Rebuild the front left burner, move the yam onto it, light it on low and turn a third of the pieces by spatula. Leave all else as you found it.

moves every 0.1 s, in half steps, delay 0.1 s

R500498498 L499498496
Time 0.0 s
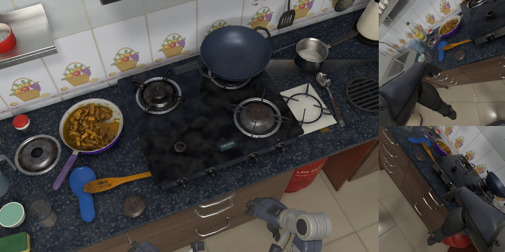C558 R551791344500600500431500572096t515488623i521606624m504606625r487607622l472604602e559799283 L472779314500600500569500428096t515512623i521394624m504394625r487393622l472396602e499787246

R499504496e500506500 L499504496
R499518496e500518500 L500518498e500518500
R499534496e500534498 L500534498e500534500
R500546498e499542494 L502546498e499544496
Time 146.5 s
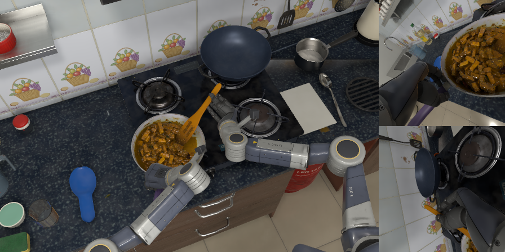C558 R516767445440490579549573547000t516538624i522553626m506552625r487551621l473550610e605743375 L474787377493600503588507453022t515471625i523431625m506437626r490460566l478461559e446747307

R499490496484500516500 Lt501482494i499510498m499510496r500500497l501499498
R518474514486500514500 Lt502476490i499514496m499513494l501499497
R525460519493500509500e522478499 Lm499511495r500500497e500500500
R529446522507500495500 Lt501477491i499513496m500511495r500500497l501500498
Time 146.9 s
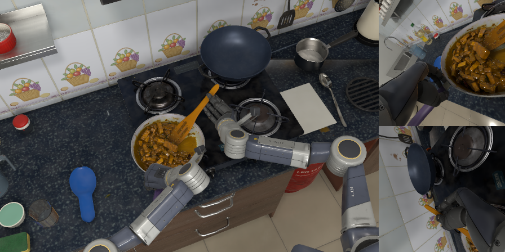C558 R515764445440492580542582540000t516538624i522553626m506552625r487551621l473549609e605743375 L473787377494600503588507453016t516467623i524433625m506439624r490460563l479460557e446747307

R527436521519500479500 Lt500480492r500500497l501500498
R518438514523500473500 Li499509498m500511496r500500497l500500498
R507444505525500475500 Lt500481493r500500497l500500498
R495452493527500474500
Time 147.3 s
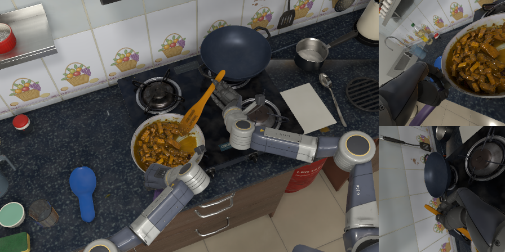C558 R520751449439490579552569550000t516538624i522553626m506552625r488551621l473549609e608735375 L473787377493600503588507453011t517464623i524436625m507439625r490460560l479460554e446746307

R486458482525500475500 Lm499511495r500499497l500499498
R479464477525500475500i497476487m499491495r501497499l500498499
R479470477525500475500
R479478481521500479500 Li499509497r500499499l500499499
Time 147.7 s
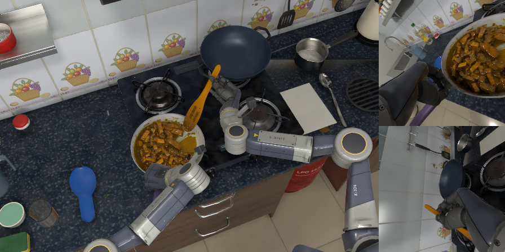C558 R516743445436487576564546561000t516538624i522553626m505552625r488551621l473549609e604729374 L473787377493600503588507453010t517463623i523436625m506439625r490459557l478459552e446746307

R484484484516500484500m500492496l500499500
R493492489509500491500
Lr499499499
Rm501493497
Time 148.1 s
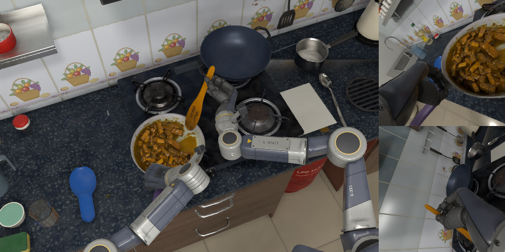C558 R513740443435486575568533566000t516538624i522553626m504552625r488551621l472549609e600727374 L473787377494600503588507453010t517463623i523436625m506439625r490458556l478458551e446746307

hold
hold
hold
R502500500
hold
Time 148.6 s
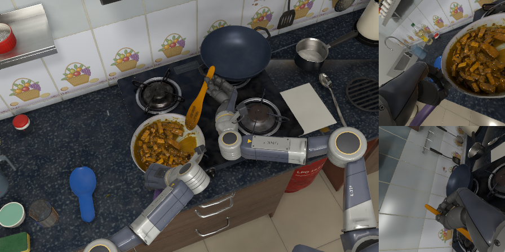C558 R513740443435486575568533566000t516538624i522553626m504552625r488551621l472549609e600727374 L473787377494600503588507453010t517463623i523436625m506439625r489458556l478458551e446746307

R502500500
hold
hold
L503502492t500482493m500510495r500499500
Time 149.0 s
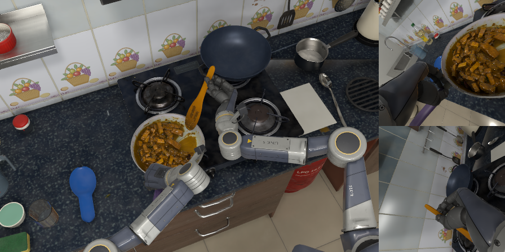C558 R513740443435486575568533565000t516538624i522553626m504552625r488551621l472549609e600727374 L473787377494600503588507453010t517463623i523436625m506439625r489458556l478458551e446746307

L502500486500504498500t499496499i500498501m500499499r500500502l501501501
L501498478500512498500t497523504i500481503m500477502r501502506l501503503
L500498472498522496500t497540503i502467501m500462501r500502505l501502507
L500500470497532494500t499539501i501468499r500501507
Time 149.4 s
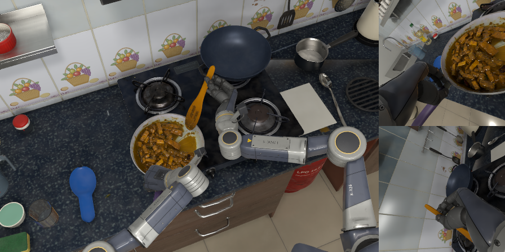C558 R513741443435486575568533565000t516538624i522553626m504552625r488551621l472549609e600727374 L474787375495600503586506450017t517465624i523431626m506434625r490458558l479460553e444747305

L499502474497536494500t500526497i500480497m500480498l500500504
L499504480497536494500i499493499r500501503e476506453
L502508484495538495500r500500502l500500501e478506454
Re494496499 L502512486498538498500r500500501e482510456
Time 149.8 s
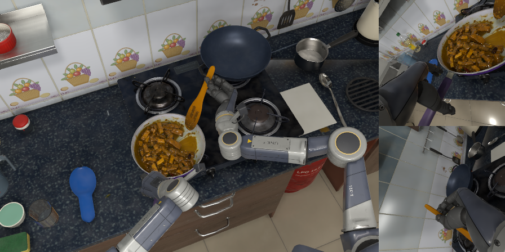C558 R513740443435486575568533566000t516538624i522553626m504552625r488551621l472549609e600727374 L473788369499600502571502429092t515506625i524398625m506400626r490460565l479461559e438748294

L502516488500536500500i500501500
Rt503538479m500492496r500498499l502499499 L501516492500530500500
L501512494500524500500
L501506496
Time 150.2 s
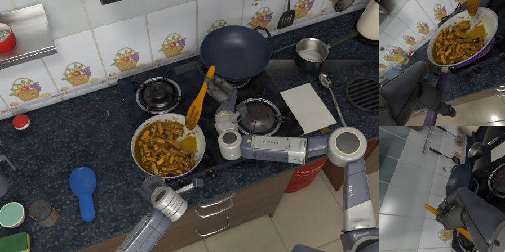C558 R513740443435486575568533565000t516538624i522553626m504552625r488551621l472549609e600727373 L474791367500600500550500413094t515508624i524399626m506399625r490460566l478461559e435751285

L502502498500504500500
hold
hold
Rm501493496l500499500
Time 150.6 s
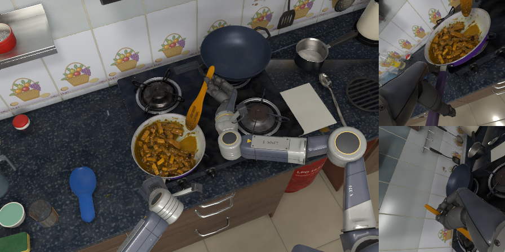C558 R513740443435486575568533565000t515538624i522553626m504552625r488551621l473549609e600727373 L473792367500600500544500410094t515508624i524399625m506399625r490460566l478461559e434752283

hold
hold
hold
L502498498500504500500
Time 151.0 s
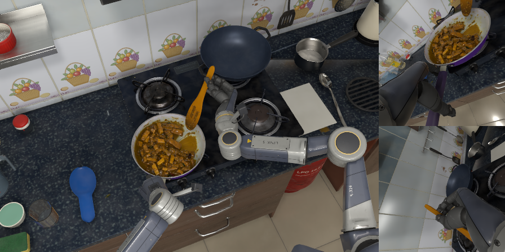C558 R513740443435486575568533565000t515538624i522553626m504552625r488551621l472549609e600727373 L473792367500600500544500410094t515508624i524399625m506399625r490460566l478461559e434752283

L500498498500510500500
L498496496502514500500
L499494496502514500500
L504496499500512500500
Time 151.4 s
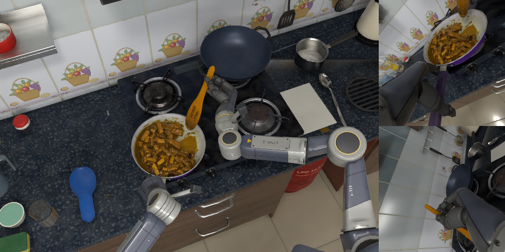C558 R513740443435486575568533565000t515538624i522553626m504552625r488551621l472549609e600727373 L473792367500600500539500408094t515508624i524399625m506399625r490460566l478461559e434753281

L509498505500510500500
L513498510500508500500
L518498514500506500500
L518500516500504500500e505494522
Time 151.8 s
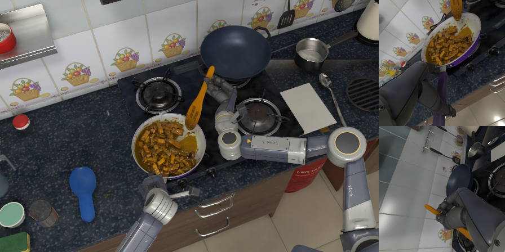C558 R513740443435486575568533566000t515538624i522553626m504552625r488551621l472549609e600727373 L474792368501600500532500405095t516508624i522399625m506399625r490460566l478461559e434753281

L518500516500504500500t498498501i502501500e505496520
Rt505536479i498478489m500490495r500496498l501498499 L518500514500506500500i503501500e507498519
L518500514e507498519
L518500516500506500500t497496501
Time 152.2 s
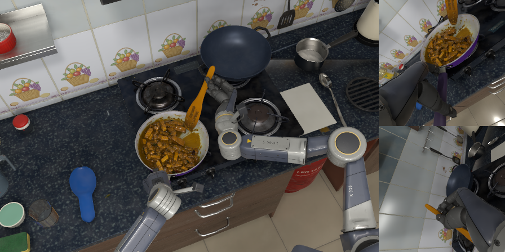C558 R513740443435486575568533566000t515541624i521553625m504552625r488551621l472549609e600727373 L477792371501600500530500405096t517510624i522399625m506399625r490460566l479461559e435752285

Ri499475487r501498499 L518500516i504500500
Ri499474487l499500500 L518498514
L513498510500504502500t497496501
Rt504536479i499474487r501497499l500501500 L509500505
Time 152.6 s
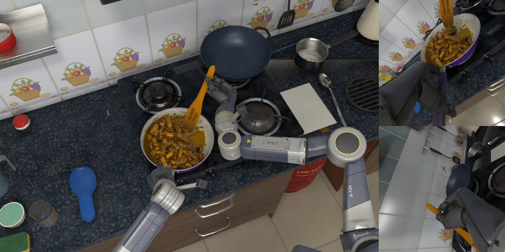C558 R513740443435486575568533565000t517541623i520556627m502552625r488550620l473548609e600727373 L479792374501600500528500404094t516508624i523399625m506399625r490460566l478461559e436752289

Rt500529483i498471487m503489494r501497499l501504500 L506500499500504500500t498498500
Rl501501500 Lt499500500
Rt493521488i499468487m501495497
Rt489514493i499474489m500498498l499500500
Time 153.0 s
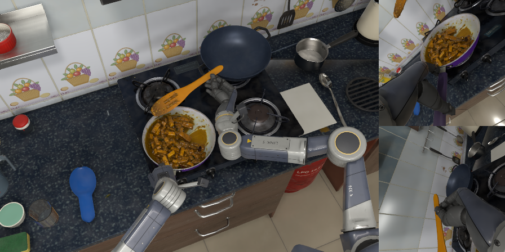C558 R513740443435486575568533565000t531555617i520558627m505545622r488547620l473550609e600727373 L480792375501600500527500404092t516506625i524399625m506399625r490460566l478461559e436752290

R504502498t486505498i499483493m500503502r499501501l500502500 Lt498500500
R508522497496498501500t488502500i500491496m500502501 Li503500501
R512544496494496501500t489505498i500489494m500499500r500499500 Lt497499500
R514564498492496501500t490508495i501487493
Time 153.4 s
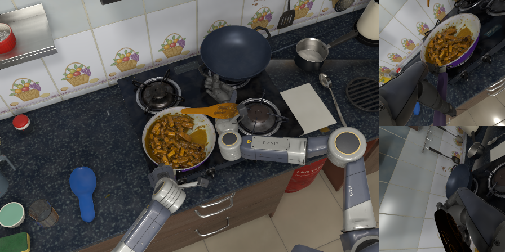C558 R513742443435487574568534565000t530564613i518544623m505544621r488548620l473551609e600727374 L480792375501600500528500404094t516508624i524398625m506399625r490460566l478461559e436752290

R516576498488494500500t490510494i500486492m500497499 Lt496499500
R516580496488492500500 Li503502501
R516578496488492500500i499487493 Lt495498500
R516578496488494500500 Lt497497500i502500500m500501500
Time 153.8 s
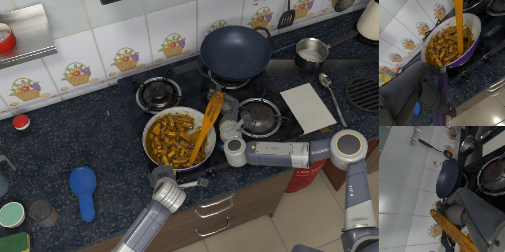C558 R516758442431492572565539566000t533564613i520543622m505541620r488547620l473551609e604734375 L480792375501600500528500404095t516509624i524397625m506399625r490460566l478461559e436752290

R516578496488494500500 Lt498493501i500502500m500503500r500500499l501500499
R514578496488494500500 Lt499489502i500504501m500505500r500500497l501500497
R512570496492494501500 Lt499492502
R508550499496496501500t487506497i499488494m500501501 L504500498t498496501m500501500r500500497
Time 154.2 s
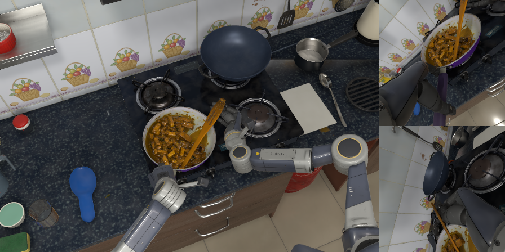C558 R518776442428499569562545565000t533564613i520543622m505541620r488547620l473551609e607742375 L480792376501600500528500404089t517504625i522398626m506402625r490460565l479461558e436752290

R506534499t486500501i500492496m500503501r500501500 Lt498500500i502502500m500498500r500500497l500500498
R504520499t485493505i500496498m500505502r500502501 Lt497501500i502501500l500499498
R502514498t485493505i501497499m500504502 Lt497501500i502500500m500498500r500499499l500499499
Lt497501500i502499500m500498500l500500501
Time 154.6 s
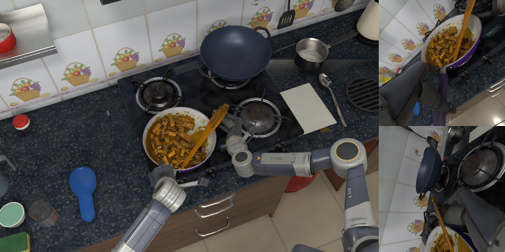C558 R519785442427500568560546565000t531563614i518544622m505543621r488548620l473551609e608747375 L480791376501600500528500404088t518504625i521400626m506402625r490460561l479460555e436752290

Lt498498500i502500500r500499501
Lt498495501i502502500m500501500
Lt498493501i502503501m500502500r500499498l500499498
Rt485496503 Li502503501
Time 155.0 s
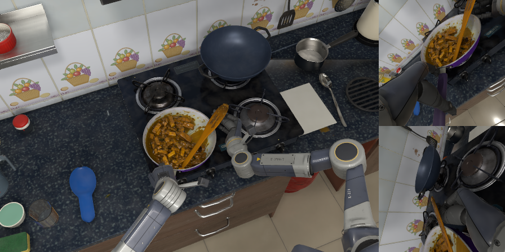C558 R519786442427500568560546565000t533561615i520544623m505546623r488548621l473551609e608747375 L480792375501600500527500404090t518506625i522400626m506401625r490459562l478460556e436752290

Lt497499500i502501500r500500497
L501496496500498500500t497502499i502501500m500499500r500500499
L501488492500490500500t497503499m500498500r500500501l501500501
L499468490500490502500r500500502l501501502
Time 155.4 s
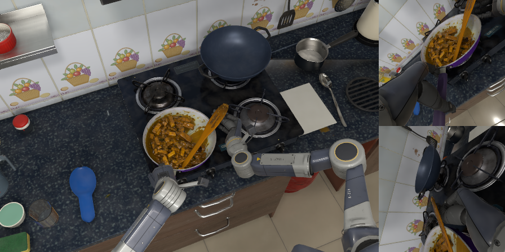C558 R519786442427500568560546565000t533561615i520544623m505546623r488548621l473551609e608747375 L480791375501600500528500404086t517502626i522400626m506402625r490459559l478459554e436752290

L497444490t499502500i501500500r500501503
L497438492500498500500t500504500i500499500m500498500r500500502l500500502e496466501
L502506498500500500500r500500502l500500502e500506500
Lr500500502
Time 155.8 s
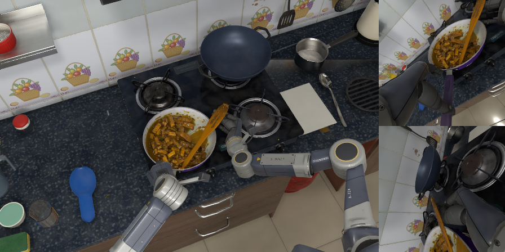C558 R519786442427500568560546565000t533561615i520544623m505546623r488548621l473551609e608747375 L480782374500600500533500406091t515506625i524400626m506400625r490459562l479460556e436746291

Ll500500502
Lr500500502l500500502
L502498498
Lr500500502l500501501
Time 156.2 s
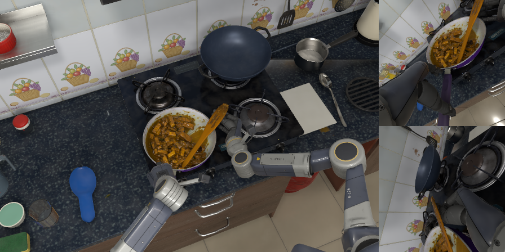C558 R519786442427500568560546565000t533561615i520544623m505546623r488548621l473551609e608747375 L480786374500600500533500406093t515508624i523399626m506399625r490459564l479460558e436749291

Lr500501501
L505492505t500493500i500505500m500506500
L513476524t500488500i500511500m500512500
L524460545t500489500m500512500
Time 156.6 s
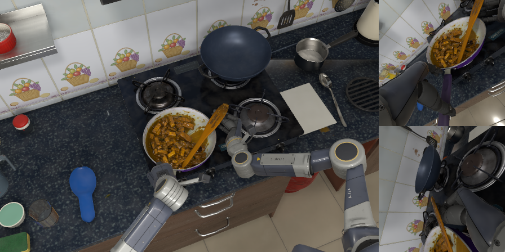C558 R519786442427500568560546565000t533561615i520544623m505546623r488548621l473551609e608747375 L480785375500600500533500406090t515506625i523401626m506400625r490460566l478461559e437749291

L535450566498496496500t500490500i500509499m500512500
Re496502501 L538452576497492492500t500489500i500509500m500512500e548466576
L535468570494484485500t500489500i500510500m500512500e549476568
L526484559491476479500t500490500i500511500m500505500e548490558
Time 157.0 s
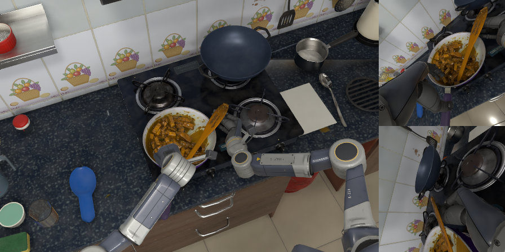C558 R519786442427500568560546565000t533561615i520544623m505546623r488548621l473551609e608747375 L487776388503600498535497407061t515491625i523414625m506416625r490460566l478461559e444742305

L520494548489474475500t500498500i500504500m500504500
L516500542489474475500t500498500i500504500
L515504540489474477500
L515506538491474477500t500493499i500505499m500504499r500500499l501500499
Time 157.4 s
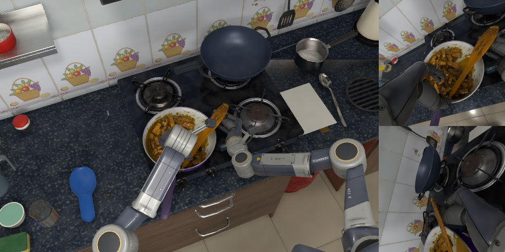C558 R519786442427500568560546565000t533561615i520544623m505546623r488548621l473551609e608747375 L492774400522597492550482416046t515484625i523423626m506424625r490460566l478461559e454741316

L515504538491474477500t500499500i500501500m500501500r499500500l501500500
L517506538489474475500t500499500
L521510538489474475500r500500501l500500501
L524520531491478481500t500501500
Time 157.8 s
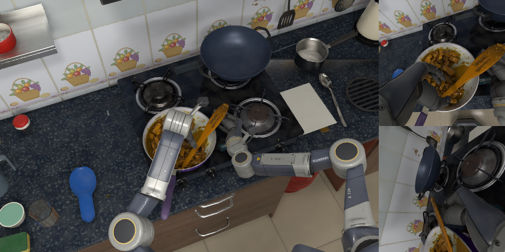C558 R519786442427500568560546565000t533561615i520544623m505546623r488548621l473551609e608747375 L496775409541591490561465429040t515481625i523425626m506426625r490460566l479461559e463742324

L526532515496488488500
L526538501499494496500
L520534495e504514501
L515524494
